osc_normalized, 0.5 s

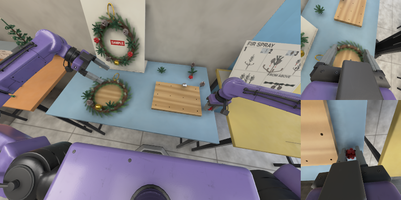R 435 -311 26, 0 0 -100, 9 -100 0, 29. L 462 297 206, 2 -71 -71, -100 -3 1, 84. Base. Camera 117 9 577, 51 7 -86, 13 -99 0

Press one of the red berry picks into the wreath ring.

[0.001, 0.007, 0.172, 0.001, 0.001, -0.007, 0.55, 0.000, 0.000, 0.000, 0.000, 0.000, 0.000, -0.79, 0.000, 0.000, 0.000]
